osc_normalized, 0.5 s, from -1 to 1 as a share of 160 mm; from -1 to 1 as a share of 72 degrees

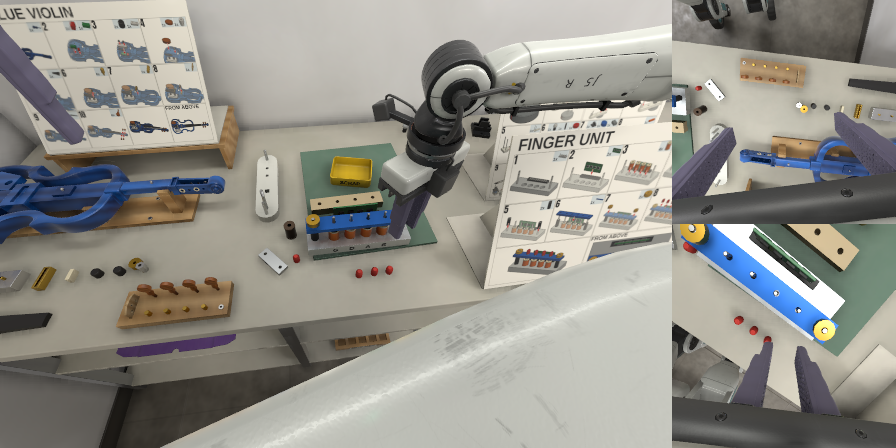R 358 -252 123, 0 0 -100, 25 -97 0, 30. L 483 219 346, 0 0 -100, 0 100 0, 128. Base. Head -22 53. Camera 139 -28 509, 56 -22 -80, -37 -93 0

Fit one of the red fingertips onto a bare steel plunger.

[-0.145, 0.119, -0.345, -0.002, 0.000, 0.705, 0.54, 0.000, 0.000, 0.000, 0.000, 0.000, 0.000, -1.00, 0.000, 0.000, 0.000, 0.000, 0.000]
